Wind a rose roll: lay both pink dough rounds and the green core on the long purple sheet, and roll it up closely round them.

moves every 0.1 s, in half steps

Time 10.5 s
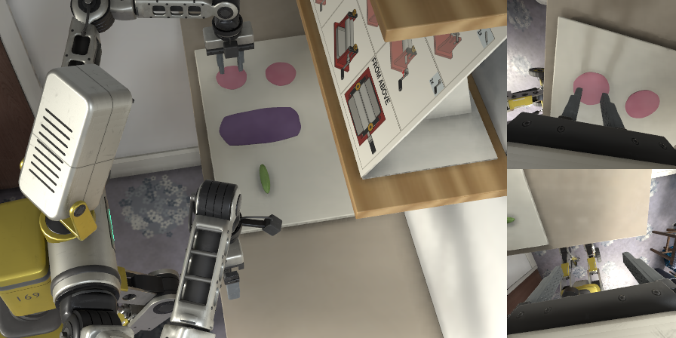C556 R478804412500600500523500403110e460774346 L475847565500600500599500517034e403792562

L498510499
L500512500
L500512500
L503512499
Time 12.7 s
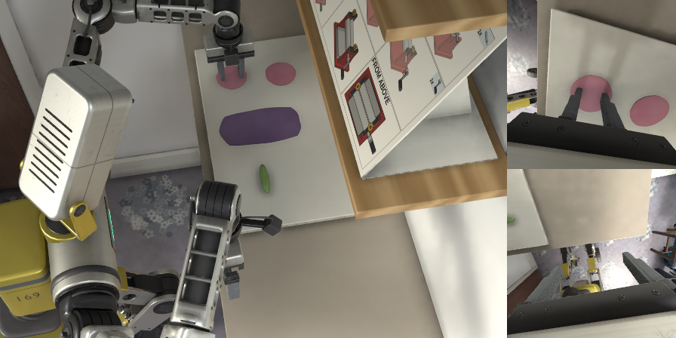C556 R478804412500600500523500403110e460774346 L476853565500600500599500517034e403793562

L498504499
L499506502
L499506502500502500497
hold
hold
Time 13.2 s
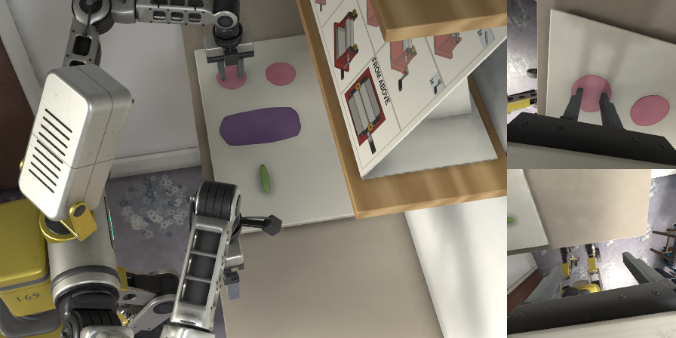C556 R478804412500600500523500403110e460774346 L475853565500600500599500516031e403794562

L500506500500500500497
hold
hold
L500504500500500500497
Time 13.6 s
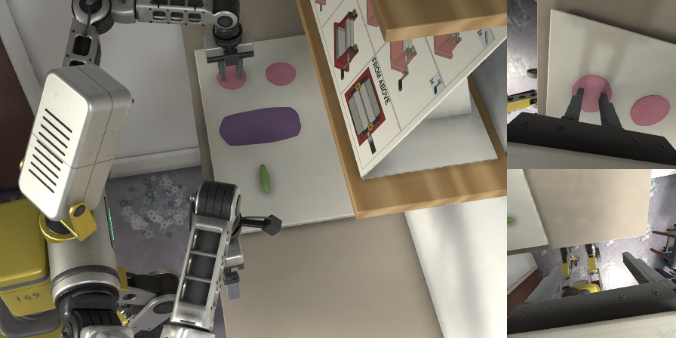C556 R478805412500600500523500403110e460774346 L475853565500600500599500516029e403794562

hold
L500504500500500500497
hold
L502506501500500500496
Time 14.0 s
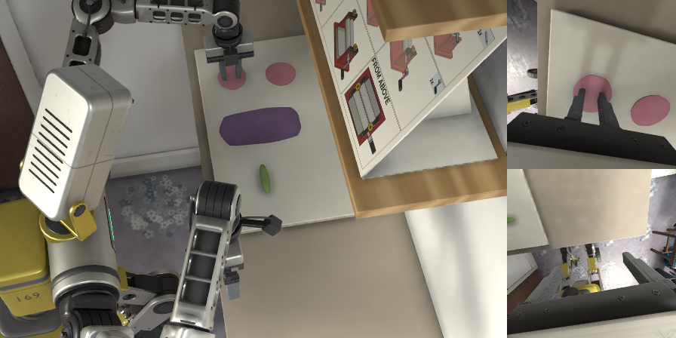C556 R478804412500600500523500403110e460774346 L475853565500600500599500516024e403794562

hold
L500504500500500500496
hold
L499506502500500500497
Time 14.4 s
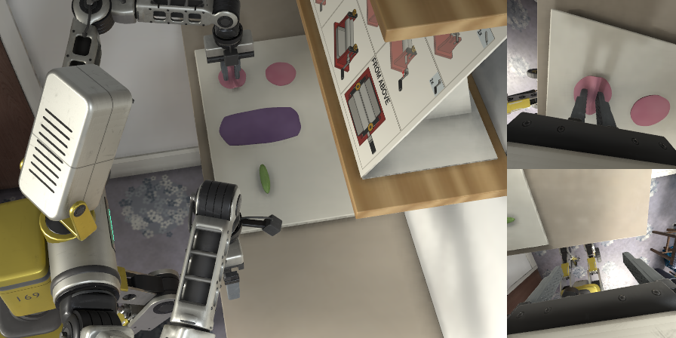C556 R478805412500600500523500403110e460774346 L475853565500600500599500516017e403793562

hold
L500504500500498500497
hold
L500506500500500500497
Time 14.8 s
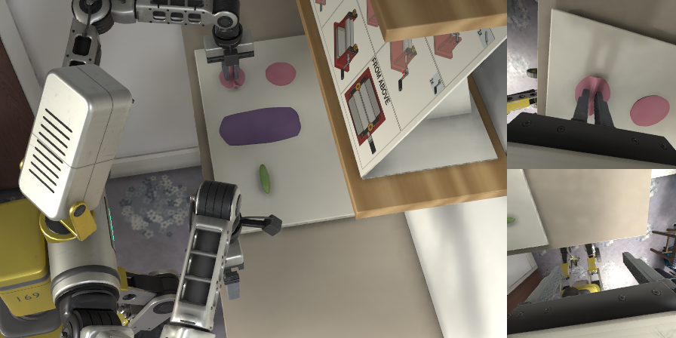C556 R478804412500600500523500403110e460774346 L475853565500600500599500517012e403793562

hold
hold
hold
L500504500500500500497
hold
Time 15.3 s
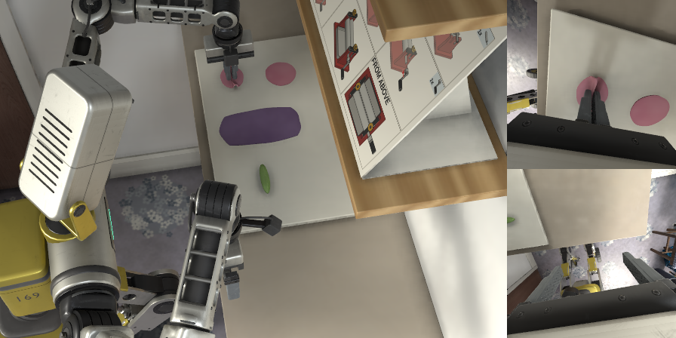C556 R478804412500600500523500403110e460774346 L475853565501600500599499517004e403793562

L499506502500500500504
hold
hold
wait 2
L500498500
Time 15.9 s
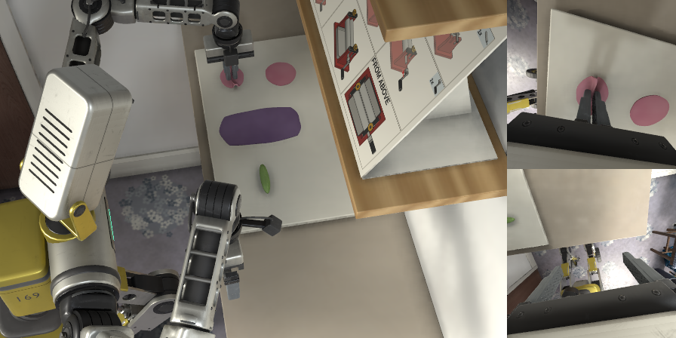C556 R478804412500600500523500403110e460774346 L475853565501600500599499517005e403794562

L500494500499500502500
L500492500
L498490499
L501488498
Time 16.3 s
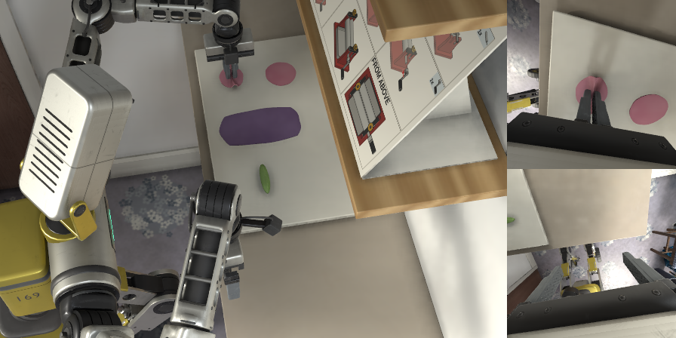C556 R478804412500600500523500403110e460774346 L475852565500600500599500517005e403793562

L501486498
L501486498
L501488498
L501488498
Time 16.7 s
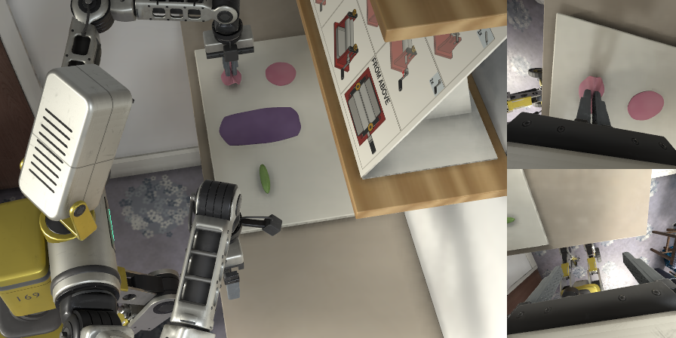C556 R478804412500600500523500403110e460774346 L475849565500600500599500517005e403792562

L503488499499500502500
hold
L500498500
hold
hold
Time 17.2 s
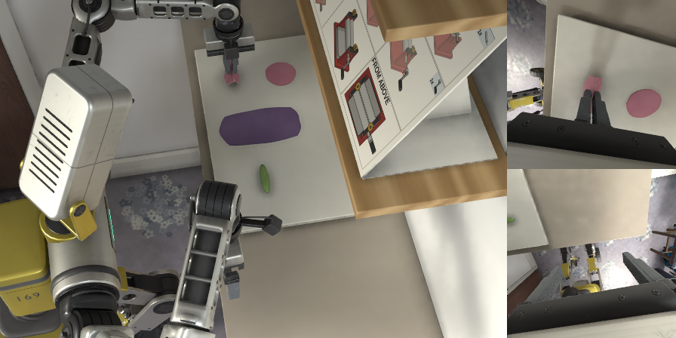C556 R478804412500600500523500403110e460774346 L476847564499600500599501517005e404791561

hold
L501500498
L505492493
L507484486
L510480480501500498500
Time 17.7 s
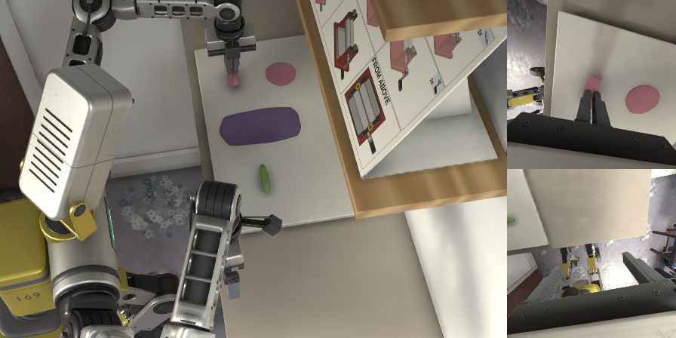C556 R478804412500600500523500403110e460774346 L477845562499600500599501517005e405790561

L513482477
L514486475
L516492474
L518496470
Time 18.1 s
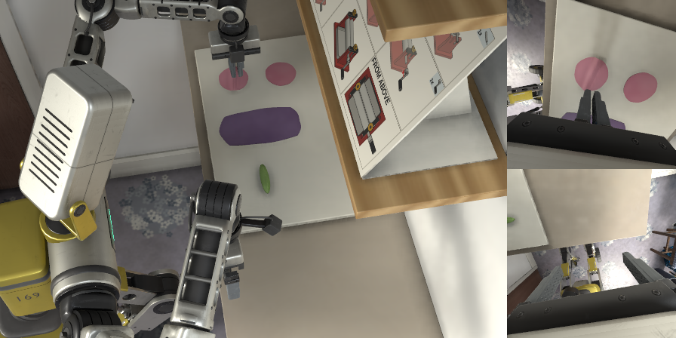C556 R478804412500600500523500403110e460774346 L480842557500600500599500517005e407788559

L519498467
L521500461
L524502458
L527500457
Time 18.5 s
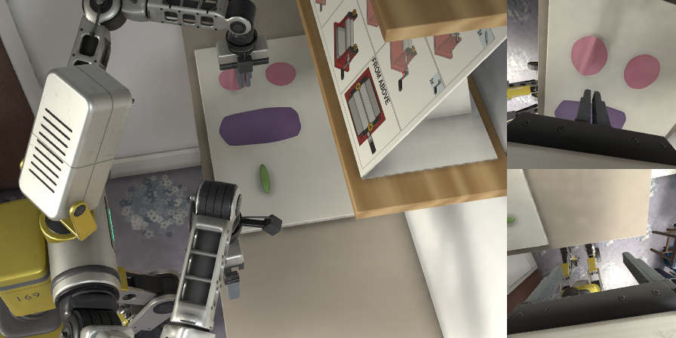C556 R478804412500600500523500403110e460774346 L484842549500600500599500517005e412785556

L529498455
L529498455
L529500455
L526502459
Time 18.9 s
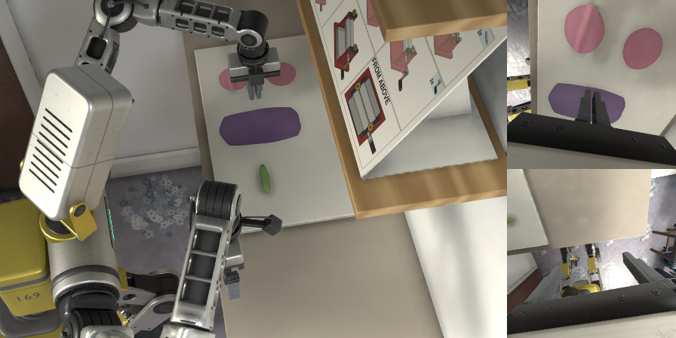C556 R478804412500600500523500403110e460774346 L491842539500600500599500517005e419782552

L525500462
L521500467
L519500473
L515502476
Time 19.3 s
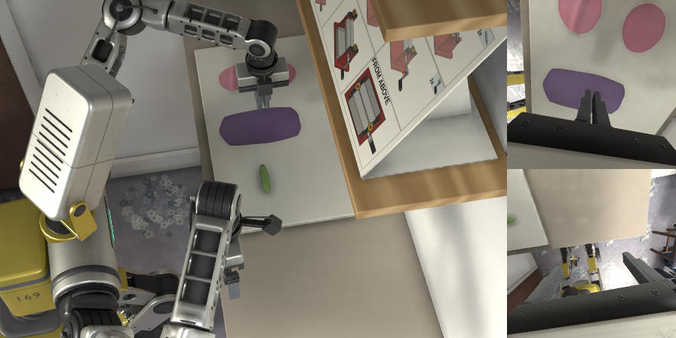C556 R478804412500600500523500403110e460774346 L495842533500600500599500517005e424781548

L512504479
L511508483
L510510485
L507512488
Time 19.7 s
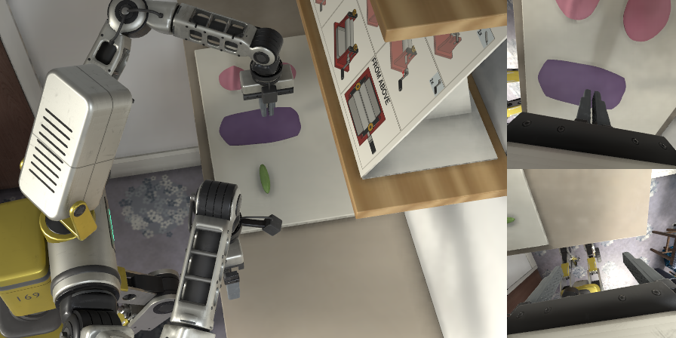C556 R478804412500600500523500403110e460774346 L497844529500600500599500517005e427781546

L505512491
L504508495
hold
hold
hold
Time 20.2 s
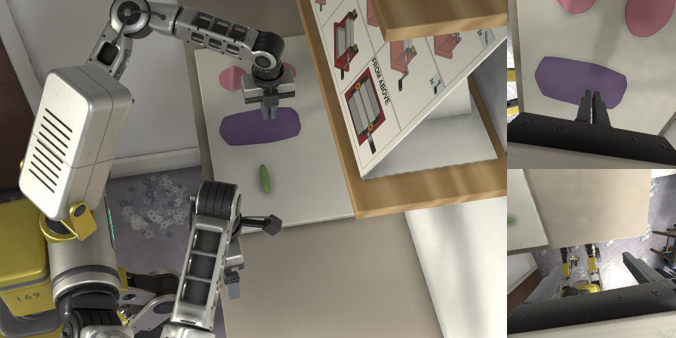C556 R478804412500600500523500403110e460774346 L498845528500600500599500517005e428781546

L484498526500500500505
L468498552500500500509
L462500563
L465500559500500500505
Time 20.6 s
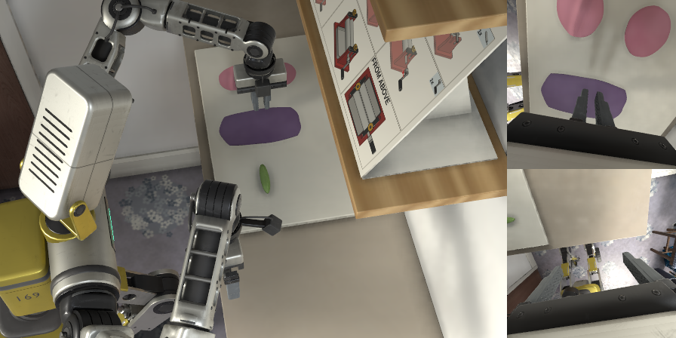C556 R478804412500600500523500403110e460774346 L493845536500600500599500517014e422783550

L466498556
L468498552500500500505
L472500547
L474500546502500501505
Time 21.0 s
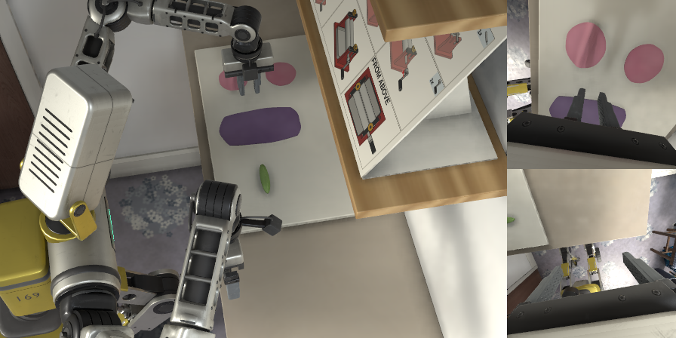C556 R478804412500600500523500403110e460774346 L486845548501600500599499517024e414785556

L478500543
L480500537500500500505
L481500533
L484500530
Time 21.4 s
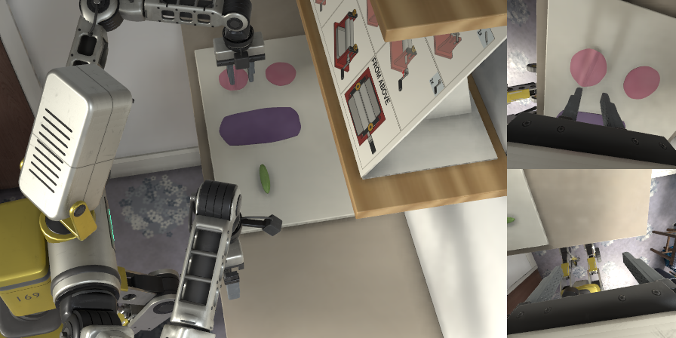C556 R478804412500600500523500403110e460774346 L481845556501600500599499517034e409788558

L486502525
L487504519
L487508519
L489512517
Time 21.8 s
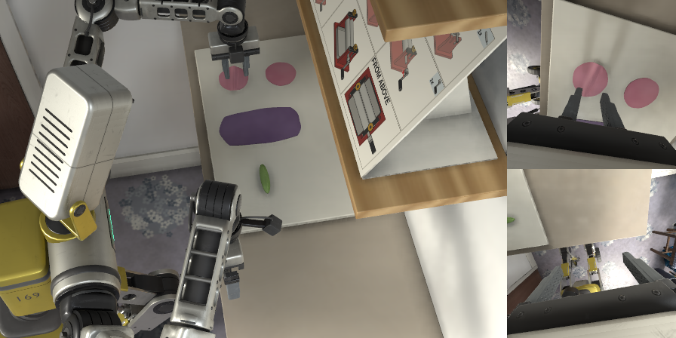C556 R478804412500600500523500403110e460774346 L479846561501600500599499517034e406789560

L492514516
L493514512
L494516511
L495516507
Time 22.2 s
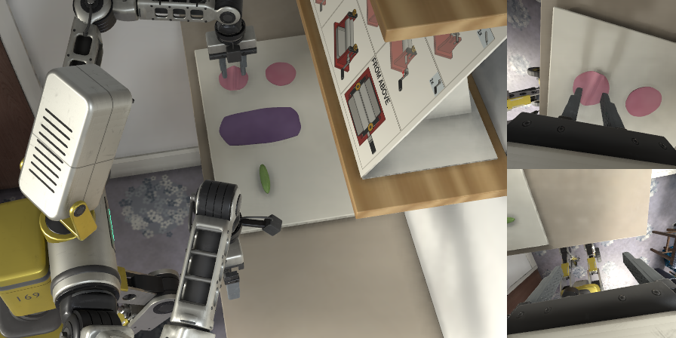C556 R478804412500600500523500403110e460774346 L477849563500600500599500517034e405791561

L499510504
hold
L500500500
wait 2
L500504500
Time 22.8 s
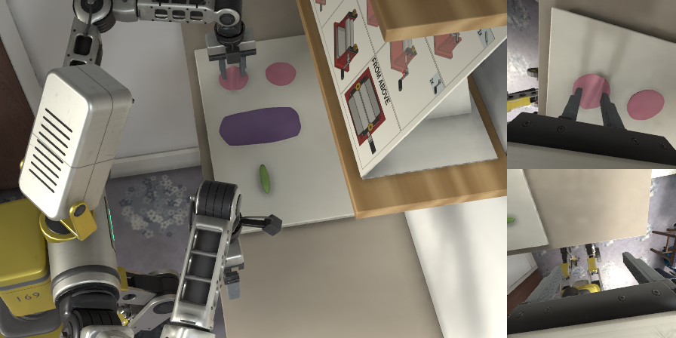C556 R478804412500600500523500403110e460774346 L477850564500600500599500517034e404792561

L501508498
L501510498499502502500
L500510500
L500508500
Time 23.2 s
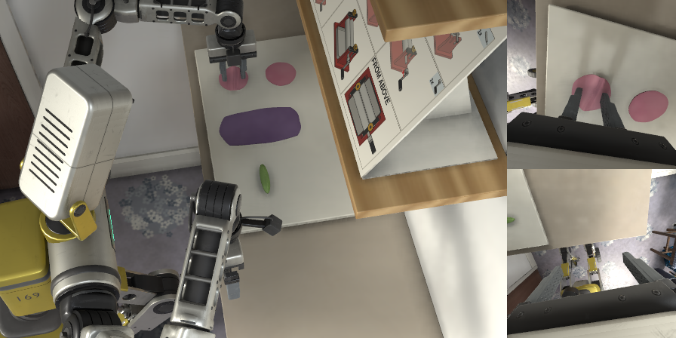C556 R478805412500600500523500403110e460774346 L477852564500600500599500516034e405792561

L500508500
L500506500
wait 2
L500502500
hold
L500504500
hold
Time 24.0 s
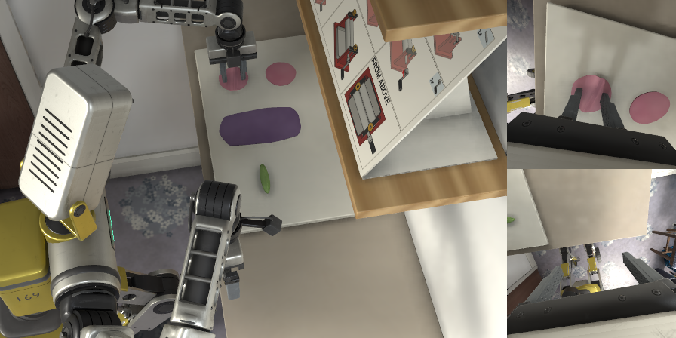C556 R478804412500600500523500403110e460774346 L477853564500600500599500516034e405792562

L500506500500500500497
hold
L500504500499500502497
hold
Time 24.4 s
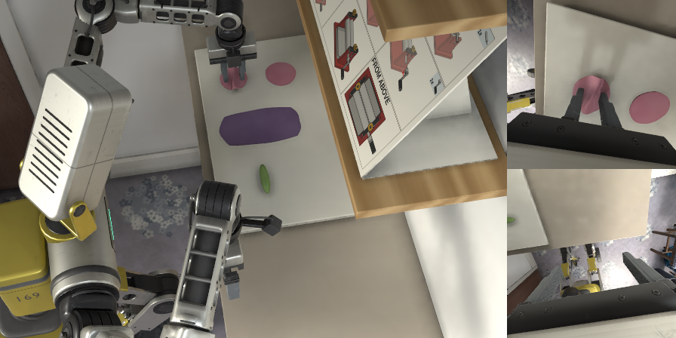C556 R478805412500600500523500403110e460774346 L477853564500600500599501516029e405792562

L500504500500500500497
hold
L498506499500500500497
hold
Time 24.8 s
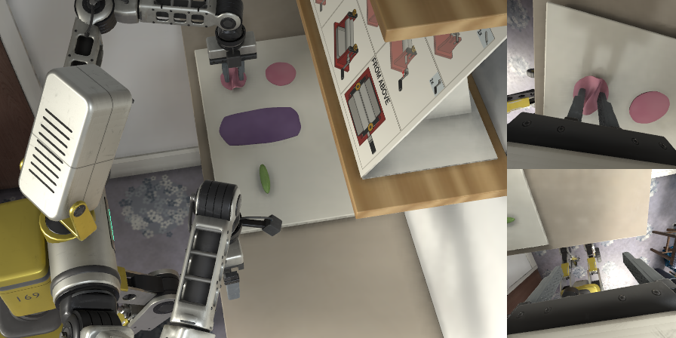C556 R478804412500600500523500403110e460774346 L477853564500600500599500516023e405792562

L500504500499500502497
hold
L499506502500500500497
L499506502500500500490
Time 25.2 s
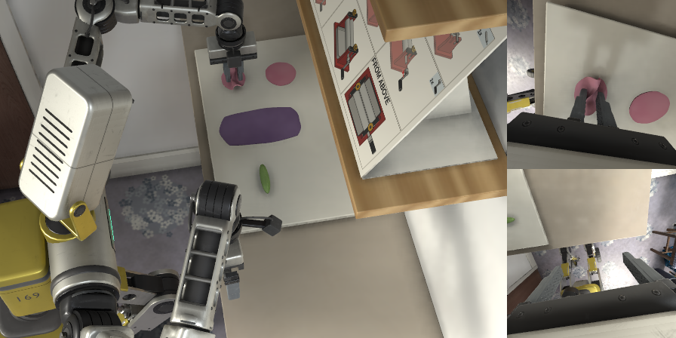C556 R478804412500600500523500403110e460774346 L477853564500600500599500516011e405792562

L497504501500500500497
L500504500499500502505
hold
L500506500
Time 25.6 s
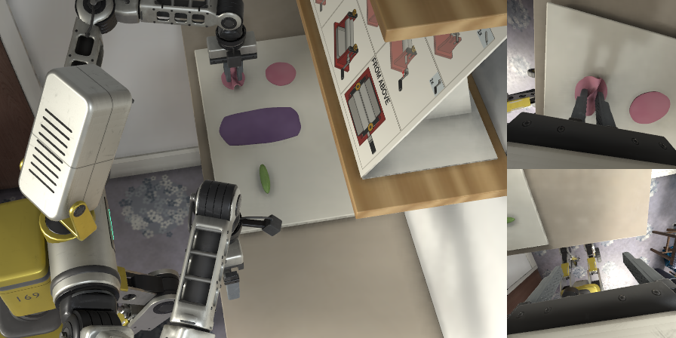C556 R478804412500600500523500403110e460774346 L477853564499600500599501516016e405792561

L500506500500500500497
L500504500
hold
hold
L500506500500500500497
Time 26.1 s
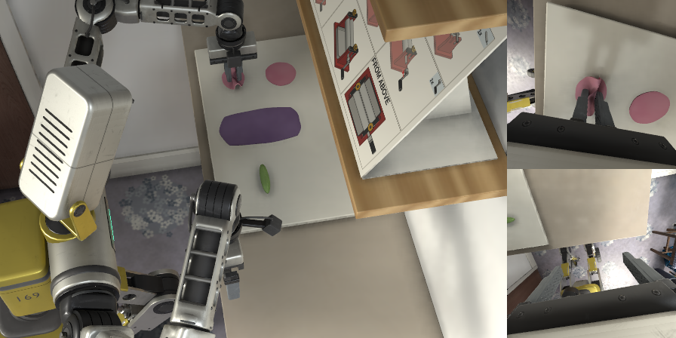C556 R478804412500600500523500403110e460774346 L477853564500600500599500516013e405792562

hold
L497504501500500500497
hold
hold
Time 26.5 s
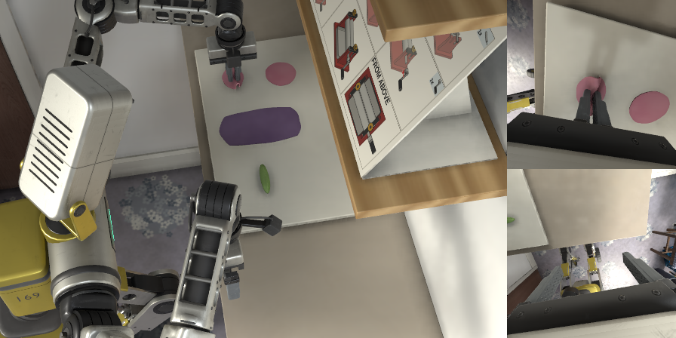C556 R478805412500600500523500403110e460774346 L477853564500600500599500516007e405792562

L500506500
L500506500499500502497
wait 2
L497504501
hold
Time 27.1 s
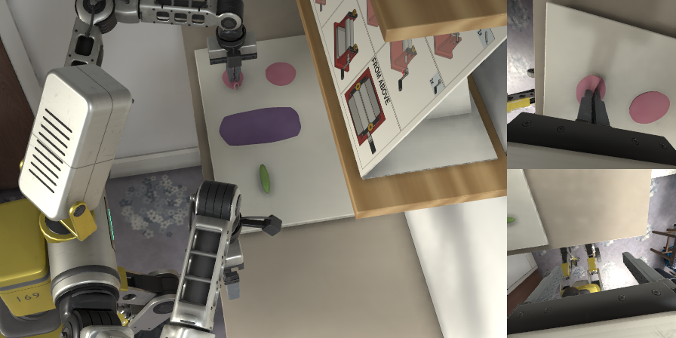C556 R478805412500600500523500403110e460774346 L477853564500600500599500516003e405792562

L500504500500500500509
hold
hold
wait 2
L500494500
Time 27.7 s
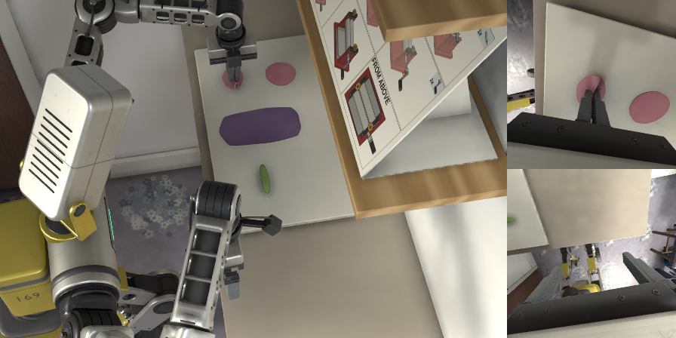C556 R478804412500600500523500403110e460774346 L477853564500600500599500516004e405792562

L500486500
L500480500500498500500
L501478498
L503478497
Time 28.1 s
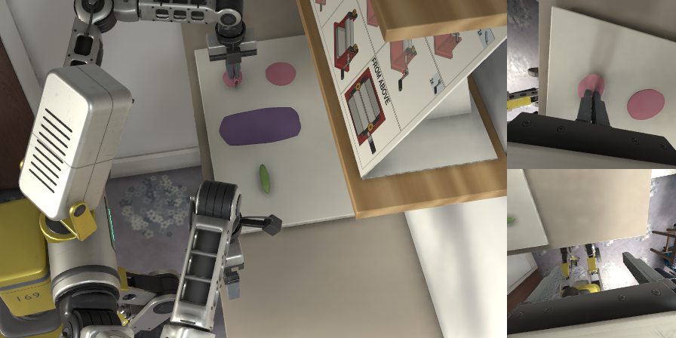C556 R478804412500600500523500403110e460774346 L477849563500600500599500517004e405791561

L503478497
L503482497
L501486496
L501490496
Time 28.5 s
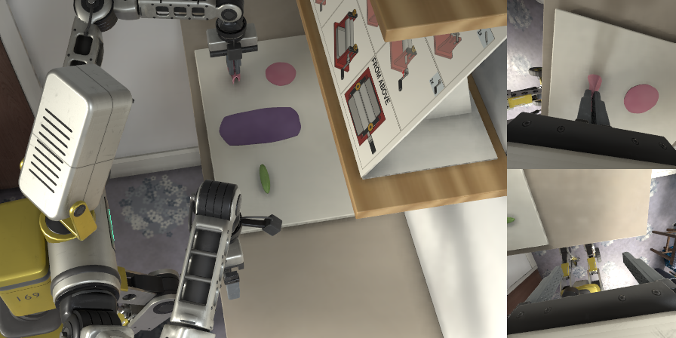C556 R478804412500600500523500403110e460774346 L477846563500600500599500517004e406790560

L502492494
L505494493
L507496488
L511498481
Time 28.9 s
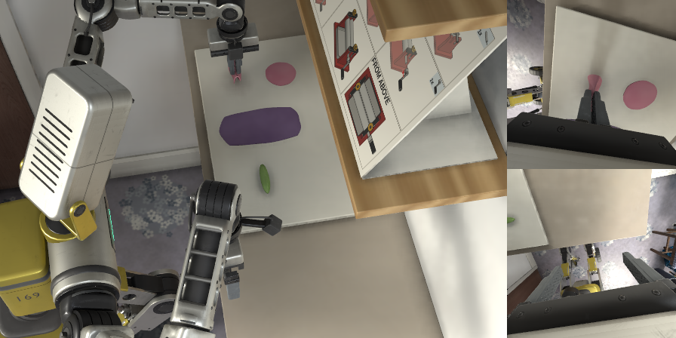C556 R478804412500600500523500403110e460774346 L478844561500600500599500517004e406789560

L515498476
L519500471
L522500465
L523498462
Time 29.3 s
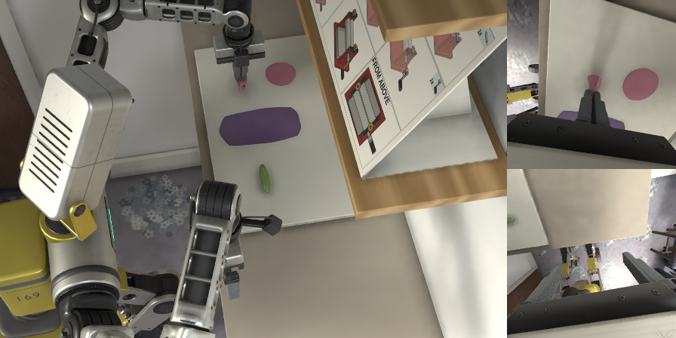C556 R478804412500600500523500403110e460774346 L482844555499600500599501517004e410787557

L524498458
L524500458
L527500457
L527500457
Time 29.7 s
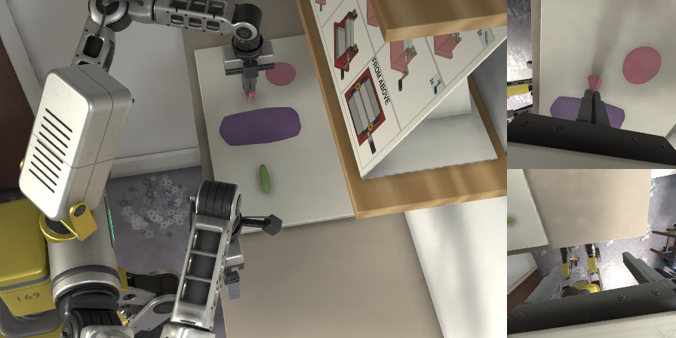C556 R478804412500600500523500403110e460774346 L487844546499600500599501517004e416784554

L524500458
L523498462
L522498463
L518500468
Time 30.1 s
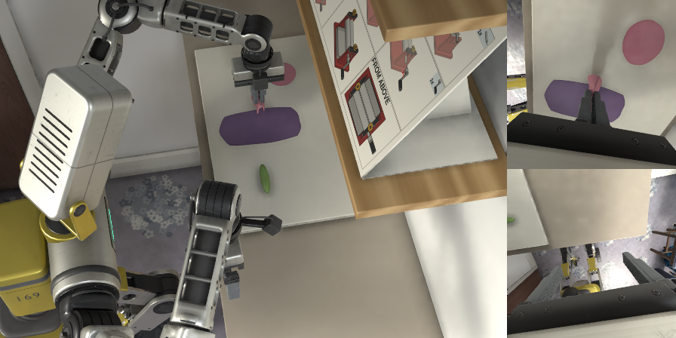C556 R478804412500600500523500403110e460774346 L493844537499600500599501517004e422782550

L514500473
L512500479
L511500481
L511502483
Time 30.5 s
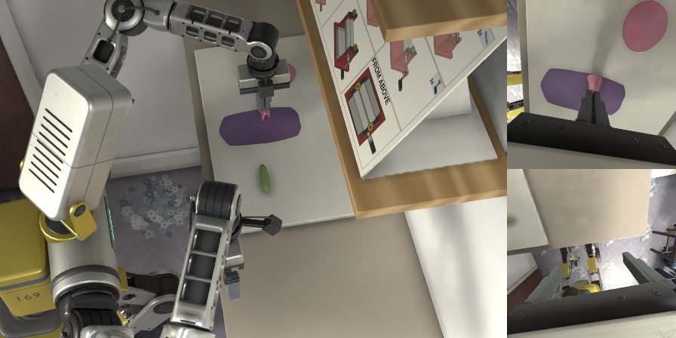C556 R478804412500600500523500403110e460774346 L495844533499600500599501517004e425781547

L509502486
L507504488
L506506489
L504508489
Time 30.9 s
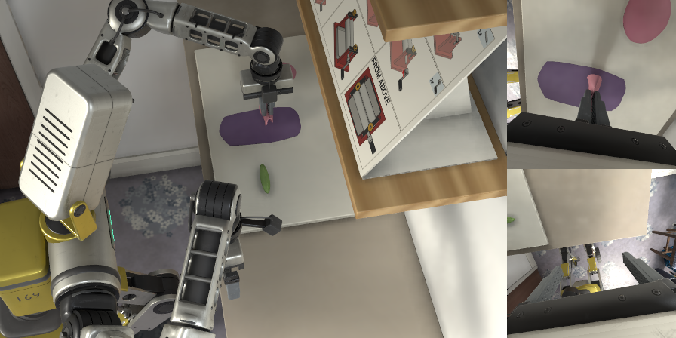C556 R478804412500600500523500403110e460774346 L497844530500600500599500517004e427781546

L505506491e506510502
L502504494
hold
hold
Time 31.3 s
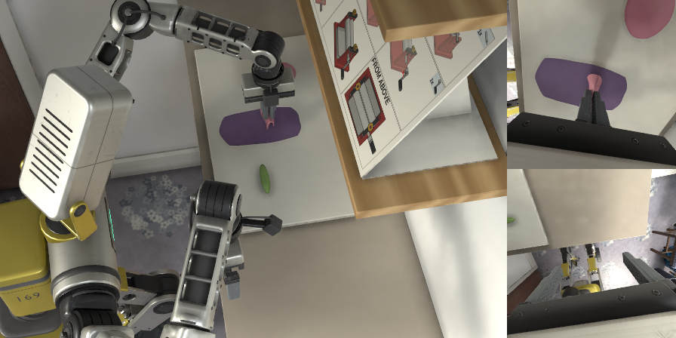C556 R478804412500600500523500403110e460775346 L498845528500600500599500517004e428783546

hold
L500498500
L500490500
L500482500
L498480499
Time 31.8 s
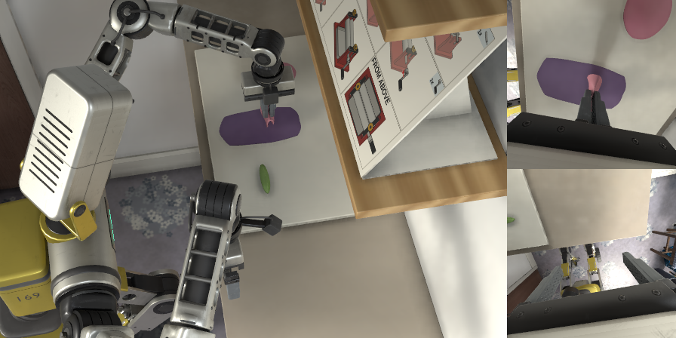C556 R478804412500600500523500403110e460775346 L497843528500600500599500517004e428782546

L498484499
L500488500
L500492500
hold
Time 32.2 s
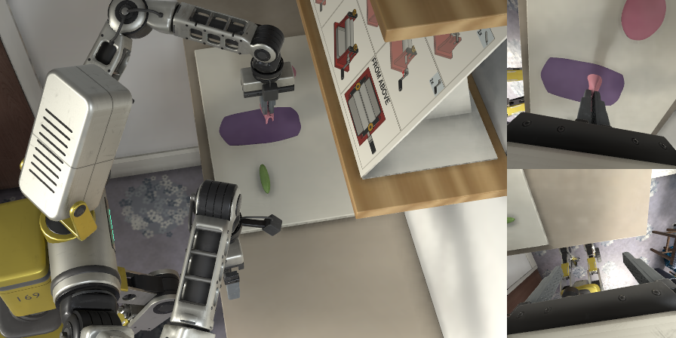C556 R478804412500600500523500403110e460775346 L497841528500600500599500517004e428781546

L500500500499500497530
L500500500
hold
hold
